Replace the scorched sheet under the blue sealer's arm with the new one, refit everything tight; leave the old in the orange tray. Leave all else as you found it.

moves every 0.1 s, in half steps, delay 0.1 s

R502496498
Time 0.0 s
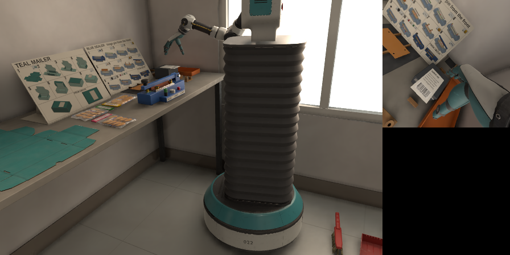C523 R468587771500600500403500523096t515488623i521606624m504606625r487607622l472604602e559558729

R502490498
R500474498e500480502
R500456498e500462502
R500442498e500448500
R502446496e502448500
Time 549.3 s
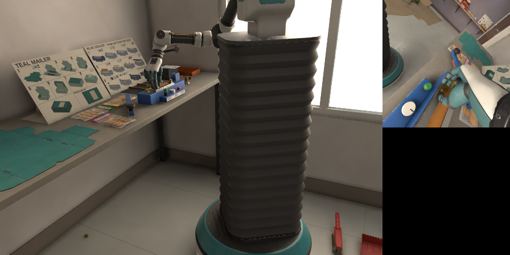C523 R451606641500600501484501401025t515526624i524566626m506567626r490540566l479539560e530550654

R499492494498454500500t500504501m500499500
R500494496500538500500i500497500
R504496500500594500500t500501500m500499500
R506494499498610502500t501505498i500496499m500495499r500500499
R502494496498608502500t500502500i500499500m500497500r500501500
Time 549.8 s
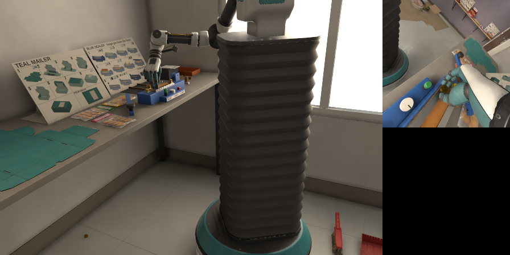C523 R451606641501600500459501409019t515530624i524563626m506565626r490540566l479539560e537550658

R498496496500602502500
R496496496500602502500t500502499i499497499m500496498
R498496498500600502500t501508497i499494498m500493497r500500497l500500498
R498496498500600502500t501509497
R500496498502602502500t501506498m500496498l501500497
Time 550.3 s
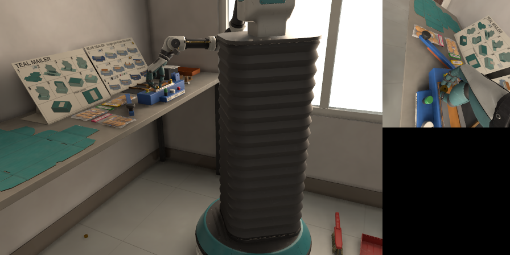C523 R451605641501600499404500473015t515532624i524562625m507563625r490541564l479539558e553556651

R500496498502604502500t501510497i499493498m499495498r500500497l501501497
R500496498502610500500r500500497
R498496498502612498500i498493498m500494498l500500498
R498494498502616498500t500508498i498494498m500496499r500500497l500500498
R500496500504616500500t500509498i498493498l500500498
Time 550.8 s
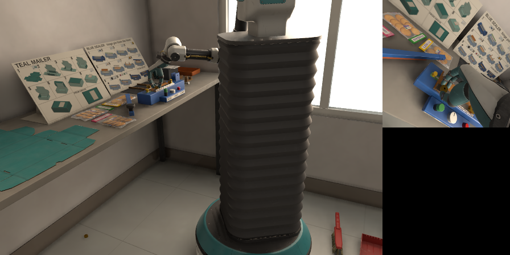C523 R451605641500600499421501562014t515533624i524562625m506562625r490540560l479540554e550566624

R500496500504616500500r500501497l500501498
R502496500502614498500t500507498i499495499m500497499r500500498
R502496500500614498500t500503499i500498500m500499500r499500500
R502496500502604500500t500500499i500501500m500501500r500499502l500499501
R502496500502536500500t500498500i500503500m500503500r500500502
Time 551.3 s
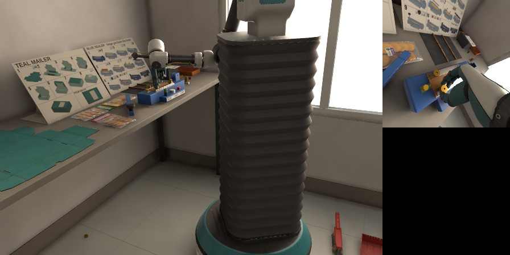C523 R451605641500600500506500600016t515531624i525561626m506562625r490540559l479540553e530563610

R504496498500452500500t500496500i500505500m500505500
R504496498500400500500t501494500i500507500m500507500r500500502l500500502
R504494500500386500500t500494500m500505500r500501503l501499502
R502494500500384500500t500497500i499503500r500500504l501499503
R500496498500384502500r500500504
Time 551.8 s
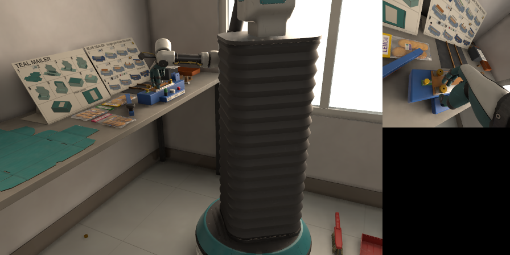C523 R451605641501600500442501581030t515524624i524569626m506569625r490541562l479539556e545566617

R498498496500382502500r500500502l500500502
R498496496500382502500r500500502l500500502
R498494496500388502500
R500494496498392502500
R500494496498394502500l500501501
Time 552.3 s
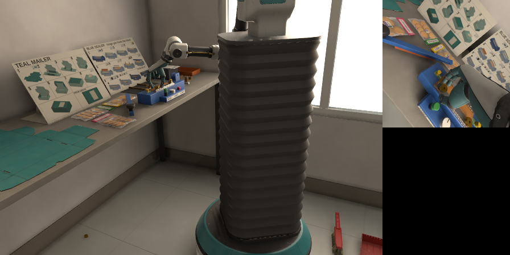C523 R451606641501600501400501498030t515524624i524569626m506569625r490540566l479538559e555561643

R498494498496396502500
R498494498496398502500
R498494498498398502500
R498494496498398502500
R496494496498394500500
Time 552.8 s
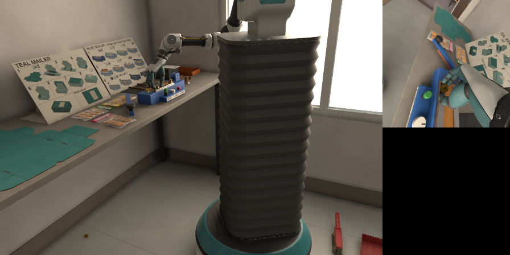C523 R451606641500600501437501422030t515524624i524569626m506569625r490540566l479539559e544551659

R498494498498392500500t500504500i500496499m500495500
R498494496498386500500
R499492494496392500500i500496500
R499492494496426500500t500503499i500498500m500499499
R500492496498468500500t501514496i499493498m500494497r500500498l500500498
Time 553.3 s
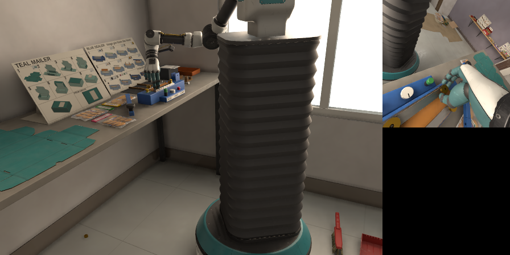C523 R451605641500600499517499401021t515528624i524565625m506565625r490540566l479539559e520549648

Rt502524492i498488496m500489495r500500497
Rt502524492i499489497m500489496l501500497
Rt502519494i499492498m500491497r500500497
R502496496500524500500t503528487i498487495m499486494r500500497l501501498
R502498496502566500500t504530486i498486494m499485493l500500498
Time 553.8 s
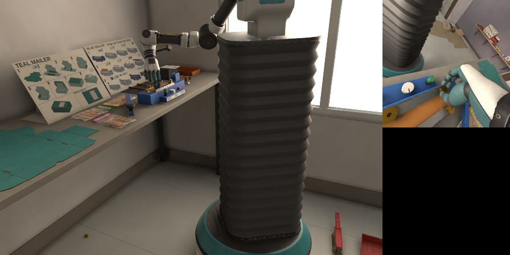C523 R451605641500600500515500401013t516533623i523561624m506562624r491540562l479540556e520549649

R502498496500598500500t503529487i498486495m500486494r500500497l500500498
R502496496500608502500t503526490i498487496m500487495l500500498
R502496496498608502500t502522492i498489497m500488496r499501497l500501498
R502498496500606502500t503517494i498491497m500490496l500501498
R500500496500602500500t502511496i499494498m500493497l500501498
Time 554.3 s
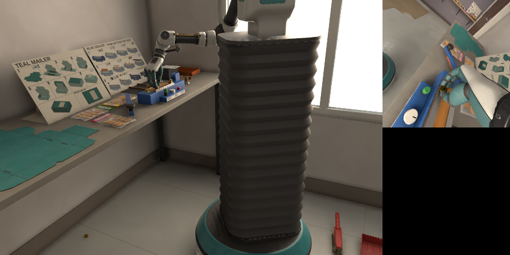C523 R451604641500600500434500425005t515539622i523558624m506561625r490541558l479541553e544550659

R500504498500602500500t501502499i499499499m500496498r500501498
R500504500500600500500t502498501i500502501m500498499l500501499
R502504500500602500500t502497502m501499500r500502499
R502504500502604500500i500502501r500501500
R502506498502608500500t501496501r500501501l501500501
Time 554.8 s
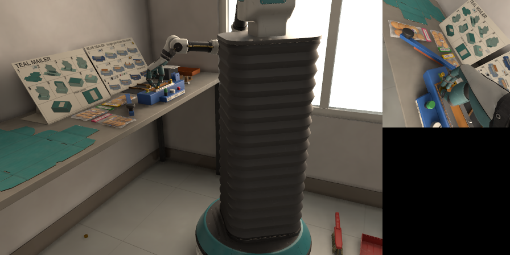C523 R451604641500600499400500502006t515539622i523558624m506561625r490542556l478542551e555560643

R502506498502612498500t501495501i500502501m500500499r500500502l501499502
R502506498502616498500t500494501i500503501m500501500r500499503l501499503
R502506498502616498500t500494502r500499503
R502506498502618498500t500497501i500501500m500499500l500499502
R502506498502618496500t500501500i500499500m500497499
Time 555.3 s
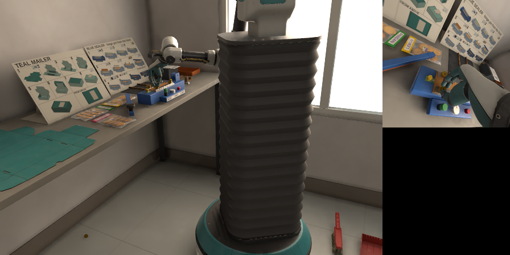C523 R451604641499600499437500578009t515537622i523560625m507562625r490542560l479541554e548566621

R502506498500616496500t501500501i500499500
R500506498500614496500t501497501i500501500m500501500r500500502l500500502
R500506498502560498500t501489502i500509501m500508501r500499505l500499504
R500506498502476498500t502487502i500510501m500510502
R502506498500412498500t503485502m500508501r500499503
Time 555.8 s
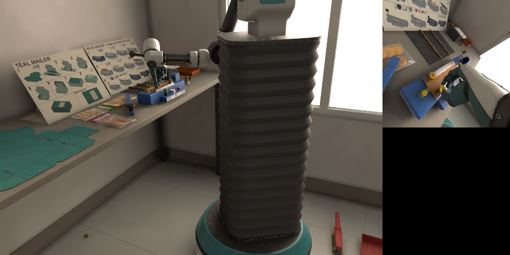C523 R450604641499600500501500600016t513535622i523566625m507566625r490541564l478539558e531564611

R504506496500390498500t503484503r500500502l501500501
R505506494502384498500t502484503
R502498496502382502500t500496501
R502496498500384502500t499503500
R500496498500384502500
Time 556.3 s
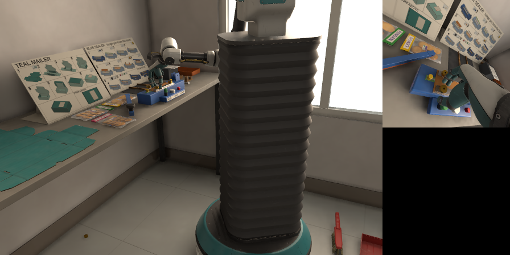C523 R451605641500600500418500558034t516520625i523570626m507570625r490541566l479539559e551566625

R498496498500386502500
R500496498500388502500
R500496498500394500500
R500496498500396500500
R498494498498398502500
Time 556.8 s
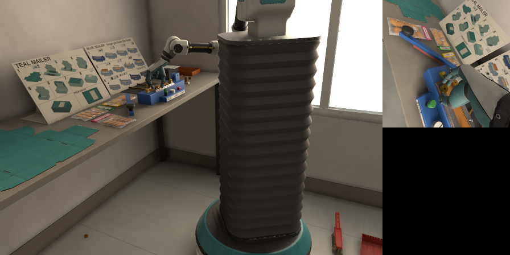C523 R451605641501600501405501469031t515524625i523570626m507570625r490541566l479539559e553556651

R498494500498398502500
R498496500498398500500
R498496500500396500500
R498494498498392500500t500504500i500497500m500498500
R500494498498388500500t501509498i500496499m500496499
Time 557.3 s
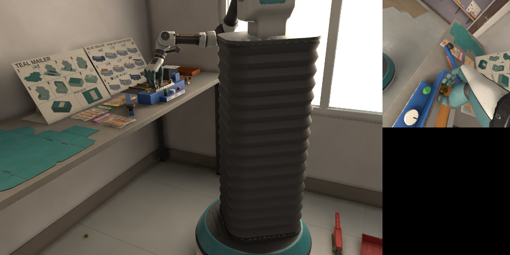C523 R451605641500600501464501407030t515524625i523569626m507569625r490541566l479539559e536550657

R500494498498388500500t500502500i500498500m500499500
R500494496498446500500t500505500i500495500m500495500
R500494496500530500500
R504496500502590500500t500499500m500495500
R506496501500608500500t501510497i500496498m500497498r500500499
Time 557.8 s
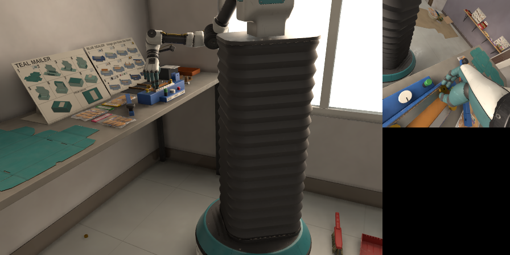C523 R450605641500600501488501401019t515529625i523563626m507564625r490541566l479539559e526549652

R504496498498608502500t501512496i499496498m499497498r500500497l500500497
R500498498500604502500t501514496i499495498m499495497
R498496498500602502500t502518493i499491497m499490496r500500497
R498496498500602502500t503524490i498487495m500487494r500500497l501501498
R498496498500600502500t503524490l501501498
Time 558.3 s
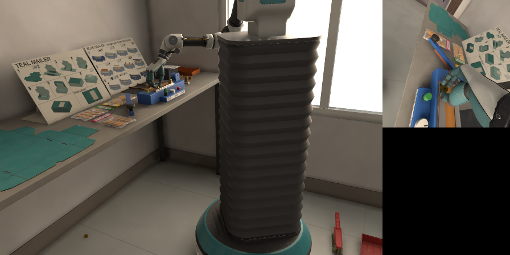C523 R451605641500600500410500456013t515535623i524562625m506563624r490541562l479539556e552554656

R498496498502600502500i497486495m500487494r500500497l501501498
R496498498502604500500t503522492m500487495r500500497l500500498
R500504498502608498500t502517493i499490497m499490496l500500498
R500504500502612498500t502513495i499494498m499492497r499501497l500500498
R500506500500614498500t502509497i499496499m499495498
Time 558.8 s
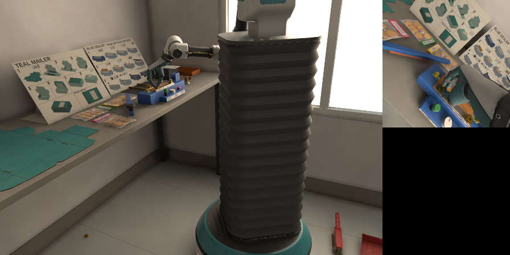C523 R451604641499600500410499543004t515540622i524558624m506560624r490541558l479540553e553565630

R500506500500616498500t501504499i499499500m500498499l500501499
R500506500502616496500t501500500i500501501m501500500r500501499l500501499
R500506498502616496500t500499500m501501500
R500506498500616496500t500498501i500503501m500502501r500500501l500500501
R502506498500610498500t500494501i501506501m500504501r500498503l501498503
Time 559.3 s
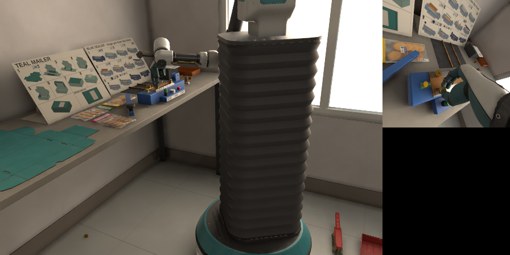C523 R451604641499600500486500599005t515538622i523556624m506560624r490542557l478541551e535565611

R502506498500546496500t500487502i501512502m500508502r500500505l500499505
R502506496500460496500t500486502i501512502m500508501r500499505l501498504
R504506496500404496500t501485503l500500502
R507506495500386498500t501484503r500500502l500500502
R507506495500384498500t500484503r500500502l500500502
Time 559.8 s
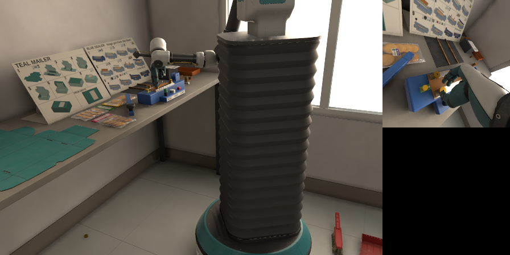C523 R451605641500600500461500592030t515524624i524569626m506569625r490540563l479539557e541566614

R502498496500384500500t500496500r500500502
R500498498500382500500t500503499r500500502l500500502
R500498498500382500500r500500502
R500498498500384500500t499504500
R500498496500390500500
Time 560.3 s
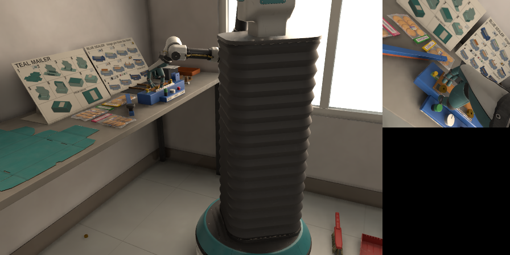C523 R451605641500600501402500518031t515523624i524570626m506569625r490540566l478539559e555563637

R500498496498394500500t500501500
R500496498498396500500
R498496500498398500500
R498496500498398500500
R498496498498398500500
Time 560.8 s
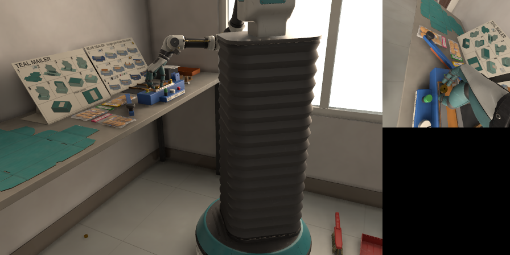C523 R451606641500600501423501436030t515524624i524570626m506569625r490540566l478539559e547552658

R500494498498396500500
R500494498498390500500t500504500i500495499m500495500
R498494496498386500500
R498494496496388500500t500504500i500496500
R501492494496422500500t500508498i499496499m500497498r500500499
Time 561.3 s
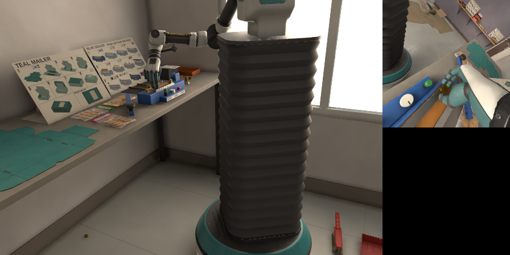C523 R451606641499600501504501400022t515528624i524565625m506565625r490540566l478539559e524549651

R503492494498462500500t500501500i500499500m501500500r499500500
Rt500507498i499497499m500496499r500500499l501500499
R504496498t501514496i499494498m500493498r500500497l501500497
Rt500499501i500501501m500501501r500500501l501500500
Ri501503501r500500501l500500501
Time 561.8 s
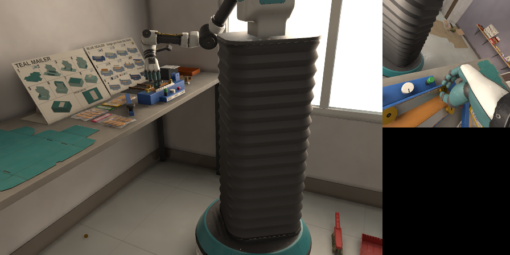C523 R451605641499600500520500402015t515532623i523561624m506563624r490540564l479539558e519549648

R500500496t500496501i501504501m500503501
R500500498500520500500t501508498i500498499m500496499
R500500500500562500500t502519494i499491497m499490496r500500497l500500498
R504498500500596500500t503528490i498487496m499486494l501500497
R506496499500610500500t503524491m499490496r500500497
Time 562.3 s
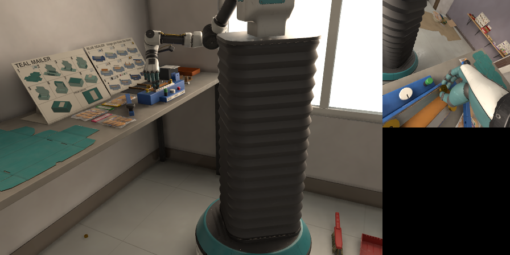C523 R450606641500600500485500401013t515533624i524563625m506560624r490540564l479539558e529550654

R504494496500610502500t503521492m500492497r500500497l501501498
R503496494500606502500t503519493i498490497r500500497l501500498
R503496494500602502500t503516495i498491497m501493497l500500498
R501496494500600502500t503513496i499493498m500494498r500500497l500500498
R500496496500600502500t503510497i499494499m500496498l500500498
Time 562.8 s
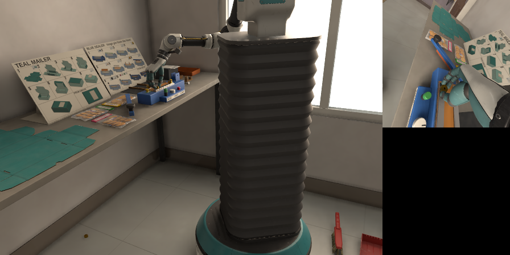C523 R451606641500600500413500451014t514533624i524563625m506561625r490540560l479540554e550554656

R500496496500600502500t503508498i499496499m500497499r500501497l500501498
R500496496500604500500t502506498m500498499l500501498
R500496496502608500500t502505499i499497499
R500496498502612500500t502504499r500501499l500501499
R500496498502614500500t502506499i499495499r500502499
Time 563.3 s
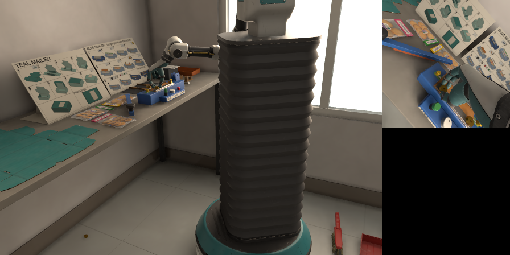C523 R451606641500600499407500538015t515532624i524564625m506562625r490541557l478541552e554565632

R500498498502616498500t502507498
R500498498502616498500t502509498i499493499m500496499
R500496498502616498500t501508498r499501499
R500496498502616498500t501504499i500497499m500499500
R500498498502614498500t500501500i500501500m500501500r500499500
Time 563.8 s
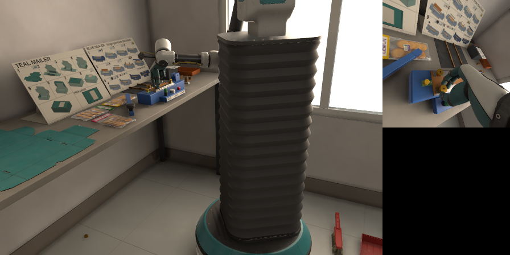C523 R451606641500600499481501598015t515532624i524563626m506560625r490543556l478542551e536565612

R500496500502568498500t500499500i500502500m500502500r501499500
R500496500502484498500t500497500i500504500m500504500
R502498500500416500500t501494500i500506500m500506500r500500501l500500501
R504496498500388500500t501494500m500506501r500498503l501498503
R504494498500384502500m500504500r499499506l501498506
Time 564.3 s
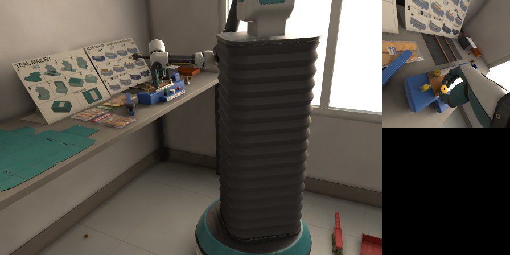C523 R451606641501600500466500594027t515526625i524569626m506567625r491542557l478541552e540566613

R500496498500384502500t500498500m500502500r500499504l500499504
R500496498500384502500r500500503l500499502
R498496498500382502500r500500502l500500502
R500496496500384502500
R500496496500388502500r500500502
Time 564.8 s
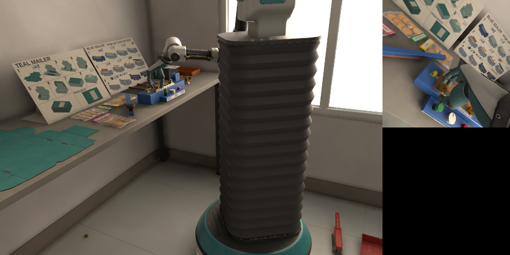C523 R451606641501600501403501524030t515524625i524570626m506569625r490541563l478539558e554563635

R500494496498392502500r500500502l500500502
R498494498498396502500r500500502
R498494498498398502500r500500502
R498496496498400500500
R498494496498398500500
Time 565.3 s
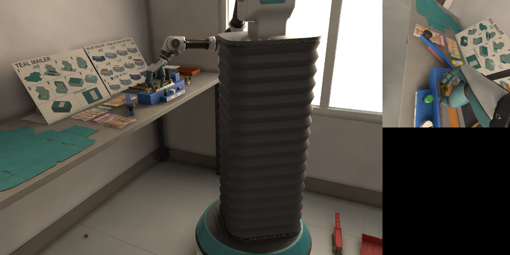C523 R451606641500600501420501440031t515524625i524570626m506569625r490541566l478539559e548552657

R498494496498396500500
R498494496498392500500t500502500i500498500m501499500
R498494496498388500500t500507498i499496499m500498499
R500494496496388500500t502523493i498488497m500490497r500500498l501500498
R500492496496440500500t500504500i500495500m500496500r499500500l501500500
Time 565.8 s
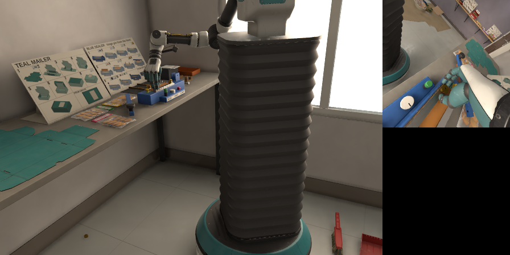C523 R451606641500600501499501400019t515531623i523565625m506566624r490541566l478539559e525550652

R500494496498522500500t500494502r500500501
R502494496500586500500t500509497i500497499m500497499r500500501
R506496497500608500500t503529488i498487495m499488495r500500497l500500498
R504494496500608502500t506544477i497478491m499479490r500500497
R500494496500604502500t505537481i497480492m499480490r500500497
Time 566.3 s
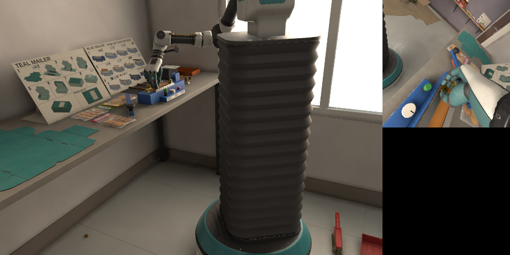C523 R451606641501600501446501416012t516535622i524561624m506564624r490540564l479539558e540550658

R498494496500602502500t504533483i497482493r500500497l501501497
R498496496500600502500t504529486i496486494m498483492
R496496498500600502500t502522491i498489496m500487494r500500497
R496496498500602502500t501516494i498492497m500490496r500500497l500500498
R498496500502604502500t500510497i499495498m499493497l500500498
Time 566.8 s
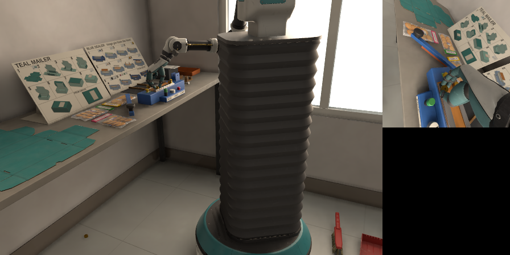C523 R451606641500600499401500486013t516534623i524561624m507563625r490540560l479540554e555559647

R498496500502608500500t500508498i499497499m499494498r500501497l500500498
R498496500502610498500t500504499i499497499m500495498l500501498
R500496500502614498500
R500498500504616498500t500507498m500494498r499501499
R502498500504614500500t500510497i499495499m500493497l500501499
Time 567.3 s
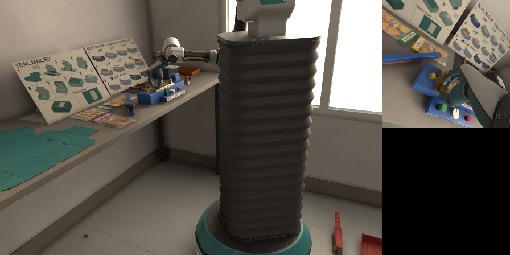C523 R451606641500600499432501574015t516532624i523562625m506563625r490541557l478541552e548566620

R502496500502614500500
R502496500502614498500t500505499i500498500m500497499
R502496500502614498500t500499500i500501500m500501500r501500500l500499501
R504496500502584498500t500498500i500502500m500502500
R504496500502542500500
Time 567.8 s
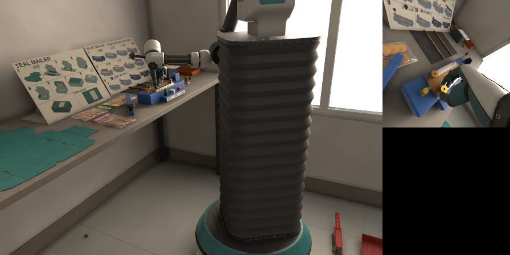C523 R451606641500600500517500598018t516530624i524563625m507564624r490542557l478541552e527562610

hold
R502496498500500500500
Rt500502500
R500498498498486500500t500499500i500503500m500503500
R500498498498448500500t500498500
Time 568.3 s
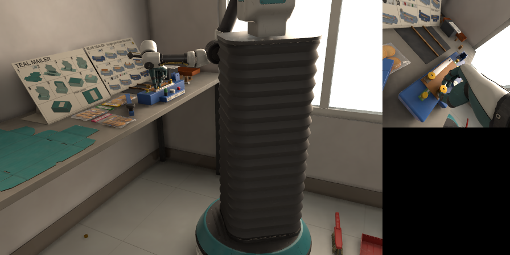C523 R451606641500600500520500598020t516529624i523564625m507565624r491542557l478541552e526562609

R502498498500408500500t500497499
R504496498502388500500t500497500i500502500m500502500r500499502l501500502
R504494498500384502500t499498500i500502500r499499504l501498503
R502494500500384502500t499498501m500501501l501498503
R500496500500384502500i500502501r500499506l501498503
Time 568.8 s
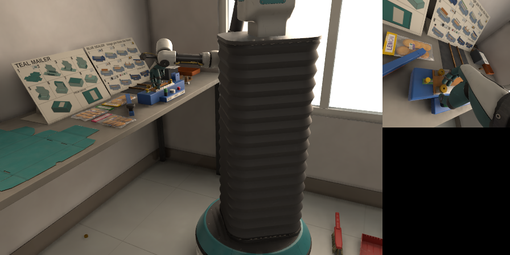C523 R451606641501600500437500577028t516525624i523568625m507569625r490541560l479539555e546566618

R498496498500384502500l501499503
R500496498500384502500i500501500r500500504l500500502
R500496498498388502500m499501500l500500502
R500496496498394502500r500500502
R500494496498398502500r500500501l500500501
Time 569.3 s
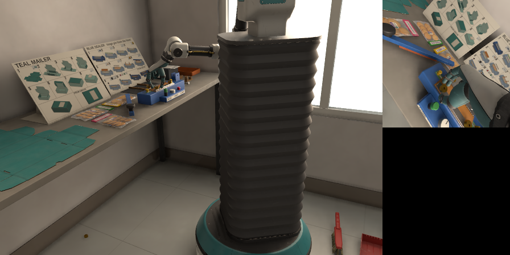C523 R451606641500600501400500492030t515524625i523569625m506570625r490540565l479538558e555560645

R500494498498398500500l500501501
R498496498498400500500
R498496498498400500500
R498496498498398500500
R498494498498394500500
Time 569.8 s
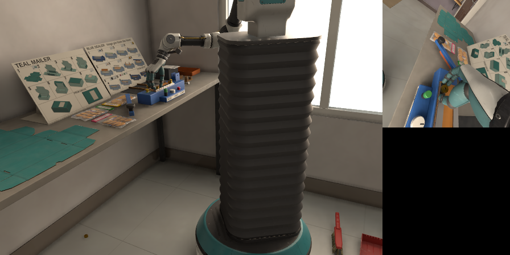C523 R451606641500600501441501419030t515524625i523569625m506570625r490540566l479539559e542551659

R498492498498390500500t500504500i500496500m500495500
R498494496498386500500
R500494496498418500500t500506500i500496500m500495500
R500494496498498498500i500496500m500496500
R504496500500570498500t500508498m500496499
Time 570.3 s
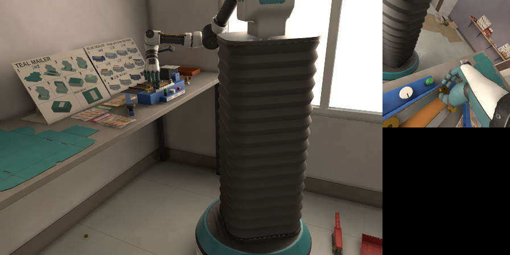C523 R450606641500600500502500400020t515529625i524565625m506564625r490540566l479539559e524549651

R506496501500604500500t502520493i499491497m500491496r500500497l500500498
R506494499500610502500i499493497
R502494496498606502500i499491497m500490496r500500497l501500497
R501494494498602502500t503517494i498490497m500488495r500500497
R501494494500600502500t503519493i498488497m500487495r500500497l501501498
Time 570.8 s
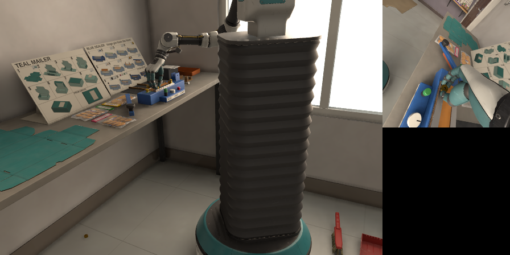C523 R451606641500600500424500435013t515534623i524563625m506562625r490540562l479539556e547551658

R501494494500602502500i498489497m500488495r500500497l500500498
R500494496500604502500t503517494i498490497m499489496r500500497l500500498
R500494496500604500500t503514496i498493498m499492497l500500498
R500494498502606500500t502510497i499495498m500494497r500501497l500501498
R498496498502612500500t502507498i499496499m500495498l500501498
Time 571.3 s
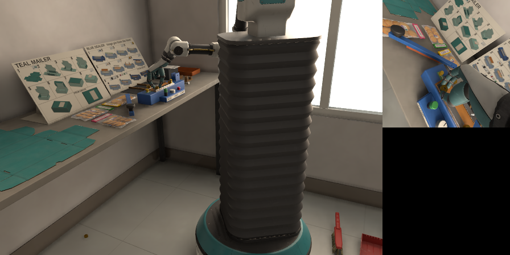C523 R451606641500600499401500517014t516534624i524563625m506562625r491540558l479540553e555562638

R498496498502616500500t501505499i499497499m500496499l500501498
R498494498502616500500t500504499m500497499r499501499
R500496498502616498500i499496499l500501499
R500496500502616498500t500503499i499498499m500498499r499502500
R500496500502616498500t500502500i500499500m500499500r500501500
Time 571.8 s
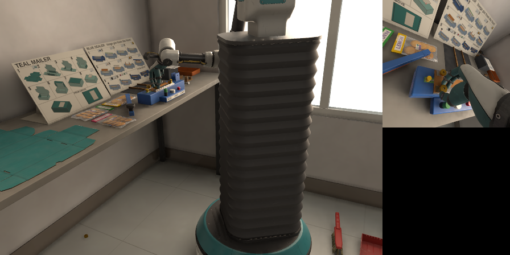C523 R451606641500600499460501592016t516531624i524563625m506561625r490542556l478542551e541566614

R500496498502614498500t500501500i500499500m500500501r501499500l500499500
R500496498502576500500t501499500i500503501m500503501
R498496498502492500500t503497500i500505500m500505500r500499500
R500498500500422500500t502495500i500507500m500508500r500499502l501499502
R504496498500390500500t501495500i500504500r500499504l501499505
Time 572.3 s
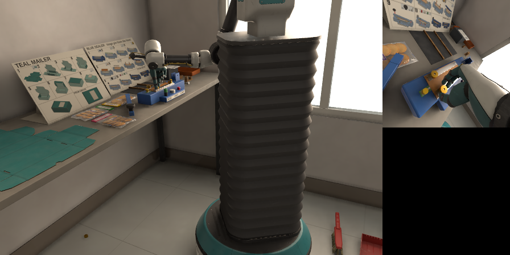C523 R451606641500600500496500600022t516528625i524566625m506565626r490541557l478541551e530563610

R504496498500384500500t499497500r500499507
R502496498500382500500
R500498498500382500500l500500502
R498496498500382502500r500500502l500500502
R498496496498386502500
